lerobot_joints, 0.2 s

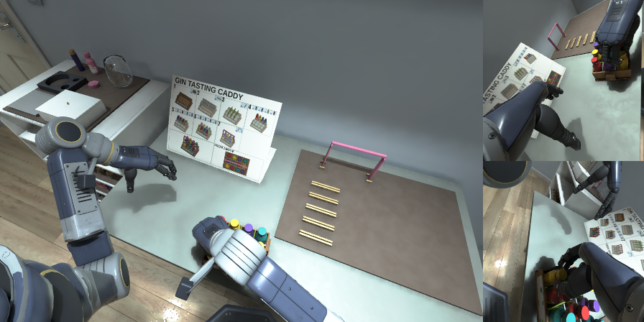R joints -30 6 -31 109 -8 -79 15, 294 115 109, 2 -1 -100, 69 72 0, 30, tips 15 24 125, 24 69 126, 6 70 126, -10 41 66, -21 39 59. L joints 43 29 -13 97 50 -115 -65, 428 300 183, 0 0 -100, -50 87 0, 96, tips 15 12 123, 21 -106 124, 4 -106 125, -13 -107 122, -28 -104 102. Torso joints 635. Base. Camera 108 11 710, 63 8 -78, 12 -99 0
{"right_j1.pos": -30.0, "right_j2.pos": 6.4, "right_j3.pos": -31.2, "right_j4.pos": 108.9, "right_j5.pos": -7.6, "right_j6.pos": -78.7, "right_j7.pos": 14.8, "right_grip.pos": 32, "right_thumb_x.pos": 14.8, "right_thumb_y.pos": 24.0, "right_thumb_z.pos": 124.6, "right_index_x.pos": 24.1, "right_index_y.pos": 69.0, "right_index_z.pos": 125.7, "right_middle_x.pos": 5.9, "right_middle_y.pos": 69.9, "right_middle_z.pos": 125.7, "right_ring_x.pos": -10.1, "right_ring_y.pos": 40.6, "right_ring_z.pos": 65.5, "right_little_x.pos": -21.2, "right_little_y.pos": 39.0, "right_little_z.pos": 59.3, "left_j1.pos": 43.0, "left_j2.pos": 29.1, "left_j3.pos": -13.4, "left_j4.pos": 96.6, "left_j5.pos": 49.6, "left_j6.pos": -115.4, "left_j7.pos": -65.2, "left_grip.pos": 100, "left_thumb_x.pos": 15.0, "left_thumb_y.pos": 12.0, "left_thumb_z.pos": 123.1, "left_index_x.pos": 21.1, "left_index_y.pos": -105.7, "left_index_z.pos": 124.2, "left_middle_x.pos": 4.0, "left_middle_y.pos": -106.2, "left_middle_z.pos": 125.3, "left_ring_x.pos": -12.5, "left_ring_y.pos": -106.9, "left_ring_z.pos": 121.5, "left_little_x.pos": -28.2, "left_little_y.pos": -104.4, "left_little_z.pos": 102.2, "t1.pos": 634.7, "forward.pos": 0.0, "left.pos": 0.0, "turn_left.pos": 0.0}

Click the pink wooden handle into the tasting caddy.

{"right_j1.pos": -30.4, "right_j2.pos": 8.0, "right_j3.pos": -31.3, "right_j4.pos": 110.2, "right_j5.pos": -7.0, "right_j6.pos": -81.5, "right_j7.pos": 15.2, "right_grip.pos": 32, "right_thumb_x.pos": 14.9, "right_thumb_y.pos": 24.1, "right_thumb_z.pos": 124.6, "right_index_x.pos": 24.2, "right_index_y.pos": 68.9, "right_index_z.pos": 125.8, "right_middle_x.pos": 5.9, "right_middle_y.pos": 70.2, "right_middle_z.pos": 125.6, "right_ring_x.pos": -10.2, "right_ring_y.pos": 40.5, "right_ring_z.pos": 65.1, "right_little_x.pos": -21.0, "right_little_y.pos": 39.1, "right_little_z.pos": 59.4, "left_j1.pos": 43.0, "left_j2.pos": 29.2, "left_j3.pos": -13.4, "left_j4.pos": 96.5, "left_j5.pos": 49.6, "left_j6.pos": -115.4, "left_j7.pos": -65.2, "left_grip.pos": 100, "left_thumb_x.pos": 15.0, "left_thumb_y.pos": 12.0, "left_thumb_z.pos": 123.1, "left_index_x.pos": 21.1, "left_index_y.pos": -105.7, "left_index_z.pos": 124.2, "left_middle_x.pos": 4.0, "left_middle_y.pos": -106.2, "left_middle_z.pos": 125.3, "left_ring_x.pos": -12.6, "left_ring_y.pos": -106.9, "left_ring_z.pos": 121.5, "left_little_x.pos": -28.2, "left_little_y.pos": -104.4, "left_little_z.pos": 102.2, "t1.pos": 634.7, "forward.pos": -0.1, "left.pos": 0.1, "turn_left.pos": 0.0}
